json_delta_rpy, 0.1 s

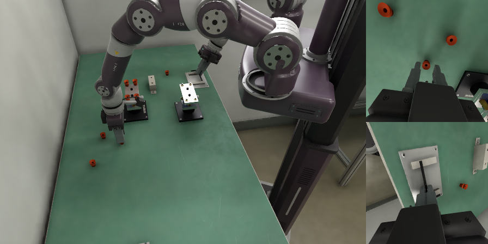R 374 -261 851, 40 30 -87, 75 44 50, 4. L 516 250 860, 0 0 -100, 47 -88 0, 30. Base. Camera 74 808 1554, 25 -69 -68, -94 -34 -1

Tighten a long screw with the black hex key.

{"right": {"position": {"x": 0.3, "y": 0.8, "z": -1.2}, "grip": 0.00}}
